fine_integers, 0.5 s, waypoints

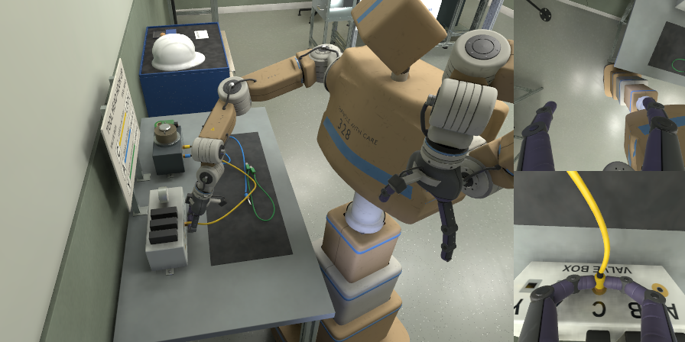R 535 -230 45, 36 -12 -93, 31 95 0, 7, tips 0 -12 129, 0 12 130. L 256 320 473, 0 0 -100, 0 -100 0, 126, tips 0 75 146, 0 -74 147. Base. Camera 695 582 975, -34 -67 -66, -89 46 -1
53500,-23031,4521,4337,27264,-862,727,0,-1160,12881,0,1227,12990,25605,31975,47274,31376,18,27,12610,0,7457,14601,0,-7405,14655,0,0,0

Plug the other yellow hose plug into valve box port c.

53179,-23013,5985,4357,27256,-869,2458,0,-2229,12928,0,2265,12983,25601,31970,47273,31372,14,12,12610,0,7457,14601,0,-7405,14655,-18,6,-1
